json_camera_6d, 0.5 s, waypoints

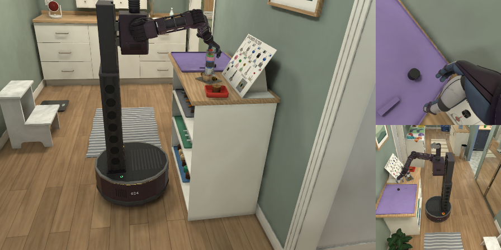R 170 -462 1992, -5 89 45, 90 -15 40, 58, tips 13 4 105, 20 75 106, 5 74 105, -9 34 55, -18 33 50. Base. Camera 1463, 5 -88 -46
{"arm": {"position": [0.170, -0.462, 1.992], "rotation": [-0.429, -0.430, 0.795, 0.902, -0.152, 0.404], "gripper": 0.058, "thumb": [0.013, 0.004, 0.105], "index": [0.020, 0.075, 0.106], "middle": [0.005, 0.074, 0.105], "ring": [-0.009, 0.034, 0.055], "little": [-0.018, 0.033, 0.050]}, "base": [0.000, 0.000, 0.000]}

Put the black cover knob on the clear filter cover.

{"arm": {"position": [0.181, -0.450, 2.073], "rotation": [-0.486, -0.425, 0.764, 0.873, -0.193, 0.448], "gripper": 0.053, "thumb": [0.013, 0.008, 0.104], "index": [0.020, 0.070, 0.106], "middle": [0.005, 0.071, 0.105], "ring": [-0.009, 0.034, 0.055], "little": [-0.017, 0.033, 0.050]}, "base": [0.000, 0.000, 0.000]}
